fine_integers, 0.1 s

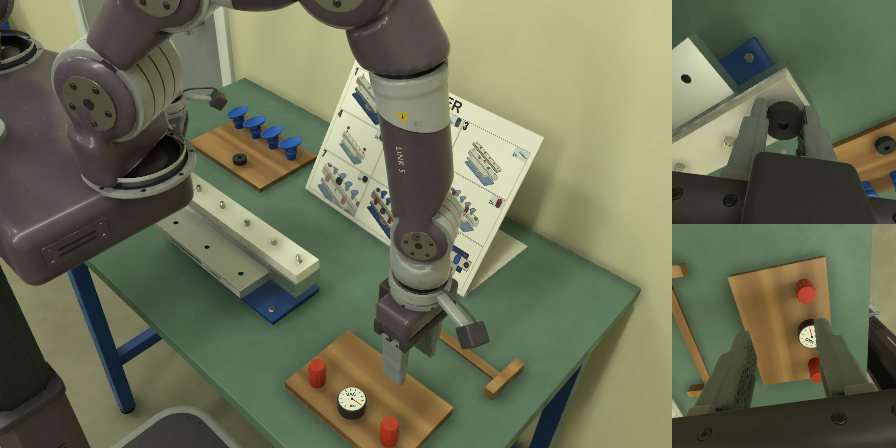R 210 -495 173, 0 0 -100, -100 0 0, 50. L 268 96 136, 0 0 -100, 67 74 0, 28. Base. Camera -219 -786 838, 54 53 -65, 70 -71 0
21044,-49467,17293,-22250,22163,0,4990,26766,9605,13605,11310,29307,31,2774,0,0,0

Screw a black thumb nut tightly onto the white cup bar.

21030,-49482,17284,-22245,22158,-3,4990,26783,9575,13552,11315,29318,41,2374,-17,-10,0
